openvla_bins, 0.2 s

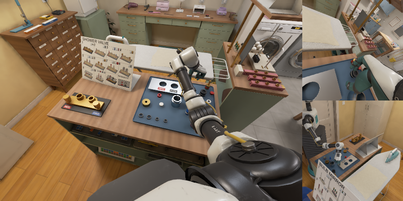R 271 -138 785, 0 64 77, 89 -35 29, 41, tips 15 20 124, 23 76 126, 6 76 125, -10 40 66, -21 39 59. Base. Head -25 50. Camera 643, 0 -63 -77

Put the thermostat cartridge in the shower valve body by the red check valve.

160 123 132 128 109 105 121 128 128 128 128 128 128 128 128 128 128 128 128 128 128 128 128 128 128 128 128
